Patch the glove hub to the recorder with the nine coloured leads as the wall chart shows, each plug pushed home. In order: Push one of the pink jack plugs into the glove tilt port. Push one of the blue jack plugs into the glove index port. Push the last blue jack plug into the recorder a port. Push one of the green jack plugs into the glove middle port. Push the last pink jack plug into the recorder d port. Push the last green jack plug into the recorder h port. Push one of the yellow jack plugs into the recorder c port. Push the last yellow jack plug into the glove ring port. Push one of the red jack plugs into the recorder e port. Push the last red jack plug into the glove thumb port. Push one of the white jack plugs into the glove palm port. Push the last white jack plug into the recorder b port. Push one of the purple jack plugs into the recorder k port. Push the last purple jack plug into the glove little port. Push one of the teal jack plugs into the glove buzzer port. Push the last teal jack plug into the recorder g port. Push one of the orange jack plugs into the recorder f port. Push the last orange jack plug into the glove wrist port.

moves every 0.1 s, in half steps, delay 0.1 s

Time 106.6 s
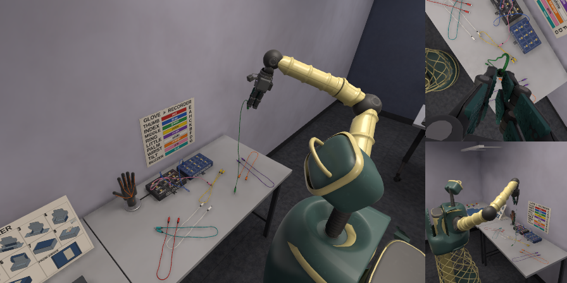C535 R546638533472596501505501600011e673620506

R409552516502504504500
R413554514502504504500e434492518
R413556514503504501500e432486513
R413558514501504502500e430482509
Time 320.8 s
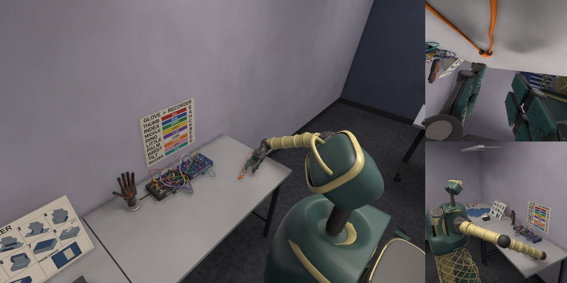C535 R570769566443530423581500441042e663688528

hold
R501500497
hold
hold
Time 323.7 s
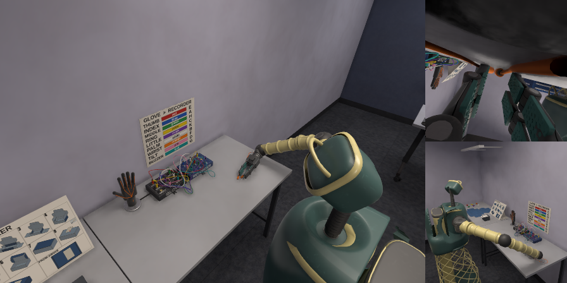C535 R558776560440530426578500437031e658690529

hold
R499502498500500500468
hold
hold
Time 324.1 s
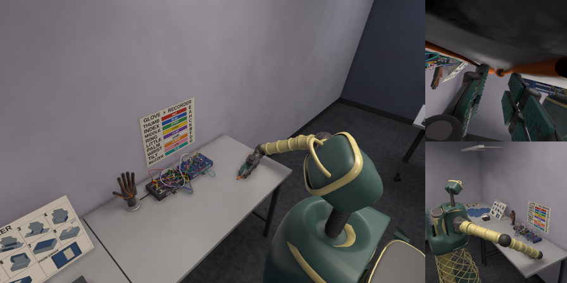C535 R558777560440529426578501437026e658690529

hold
R499500498
R499490498
R500474500501500497500e517490495
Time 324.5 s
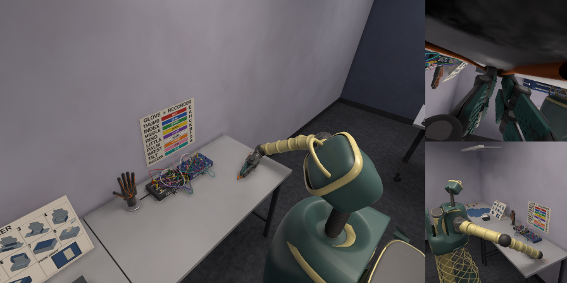C535 R558776560440530426578500437011e659690529

R496446500507498495500
R487424501513496490500
R474412504520492485500
R458410509527490480500
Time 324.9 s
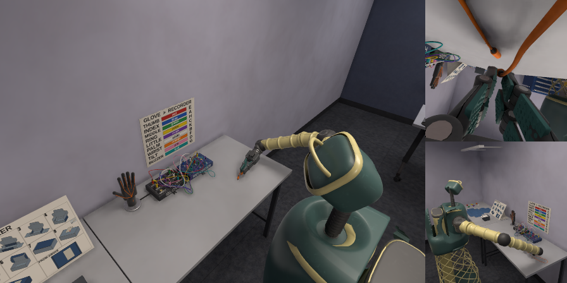C535 R555761561444540427580501439011e663680528

R445414514528490478500e469434504
R437416520527490480500e453440506
R434420523527490480500
R432424524527490482500
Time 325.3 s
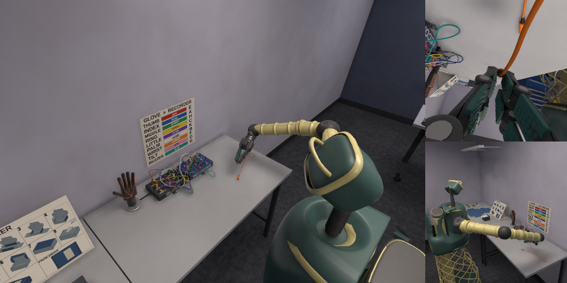C535 R544745564456560433583501445011e653665529

R430438524529488482500
R426456526531488481500
R419478525534490482500e406454498
R421494524534490484500e406468498
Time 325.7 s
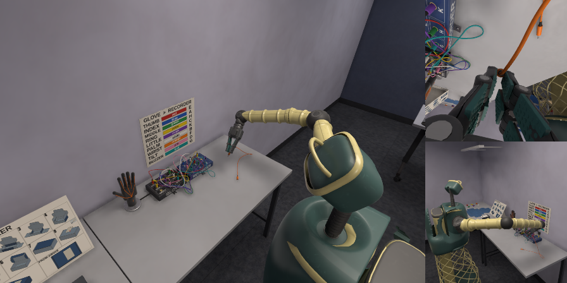C535 R529733570470579446588500452011e633653529

R426502524534490484500
R426504526534490484500
R426506524533490484500
R426506524535490486500
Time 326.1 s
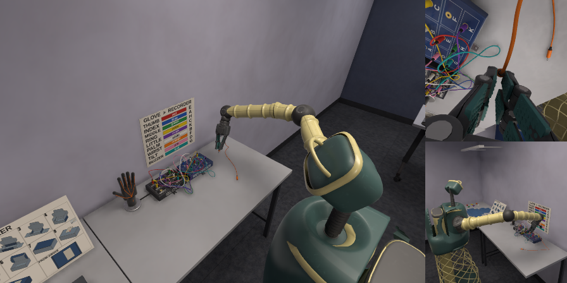C535 R512733576485593466591500459011e611646526

R426508526535490486500e407484478
R429508527536488487500e408490477
R431512526536488487500e411492474
R434516523536490487500
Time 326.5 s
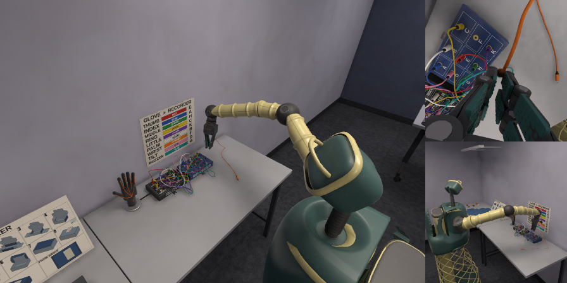C535 R496734582497599490594500467011e590644521

R445530518537490489500
R460546512537488489500
R479564507534490493500
R492578501530492494500e466502486
